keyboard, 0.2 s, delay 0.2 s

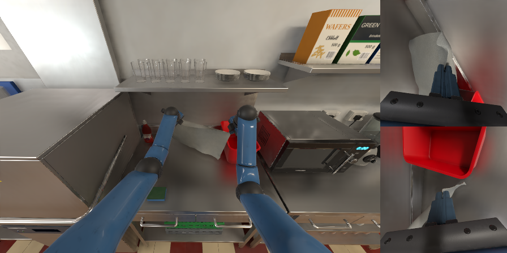R 247 454 593, 2 84 54, 34 50 -80, 2. L -79 493 763, 10 69 71, 64 -59 49, 3. Camera 774, 0 58 82, 100 0 0

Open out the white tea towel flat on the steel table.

R> a4 f3 s2 L> a7 f26 s16 k3 q1 l1 z2
